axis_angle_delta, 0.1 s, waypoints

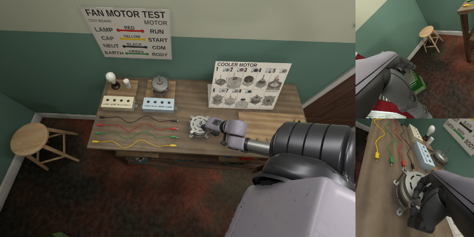R 219 -420 76, 0 -1 -100, 100 -9 0, 7, tips 15 31 108, 22 62 109, 5 44 74, -11 40 66, -27 38 59. L 265 414 198, 0 0 -100, -99 -14 0, 96, tips 15 12 123, 26 -105 124, 5 -106 125, -16 -106 122, -40 -102 103. Base. Head -57 65. Camera 193 -51 953, 23 -35 -91, -84 -54 0

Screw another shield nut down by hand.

right position: 0.0 0.0 0.1; rotation: 0.03 0.00 1.00 26.4; gripper: 0.8; thumb: 0.0 0.0 0.0; index: 0.0 0.1 0.0; middle: 0.0 0.0 0.0; ring: 0.0 0.0 0.0; little: 0.0 0.0 -0.1
left position: 0.0 0.0 0.0; rotation: -0.74 -0.46 -0.48 0.4; thumb: 0.0 0.0 0.0; index: 0.0 0.0 0.0; middle: 0.0 0.0 0.0
base: 0.0 0.0 0.0
